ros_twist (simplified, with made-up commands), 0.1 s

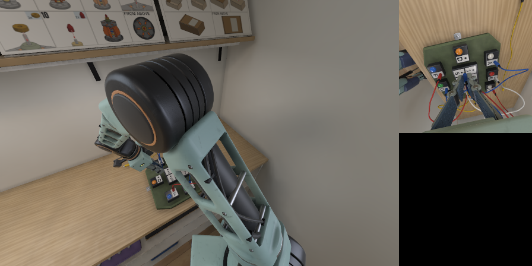R 354 345 130, 24 -28 -93, 81 58 3, 11. Head 2 42. Camera 3 139 683, 74 3 -67, 4 -100 0

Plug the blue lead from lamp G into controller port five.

twist: {linear: {x: 0.020, y: -0.086, z: -0.058}, angular: {x: -0.11, y: -0.08, z: 0.03}}
gripper: {position: 0.000}
head: {pan: 0.00, tilt: 0.00}
